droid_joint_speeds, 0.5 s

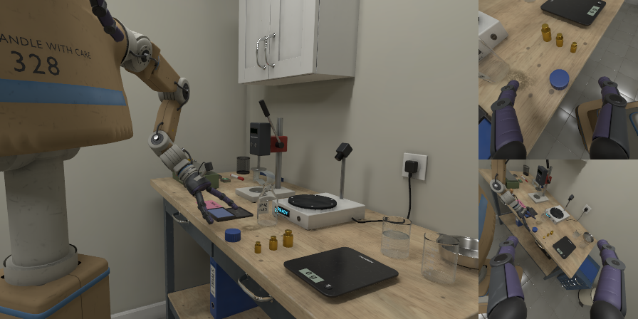R joints 88 35 -37 143 -70 4 -163, 277 -15 525, 21 87 -45, 93 -4 36, 126, tips 0 -74 146, 0 74 147. L joints -20 77 -72 113 52 -12 144, 233 417 77, 75 -13 -64, -17 -98 0, 126, tips 0 75 146, 0 -74 147. Torso joints 720. Camera 558 -469 380, -29 94 -15, 95 30 1

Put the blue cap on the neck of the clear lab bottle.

[0.00, 0.00, 0.00, 0.00, 0.00, 0.00, 0.00, 0.00, 0.000, 0.000, 0.000, 0.000, 0.000, 0.000, 0.12, -0.21, 0.06, -0.25, -0.19, 0.01, 0.05, 0.15, 0.000, -0.026, 0.000, 0.000, 0.027, 0.001, 0.000]
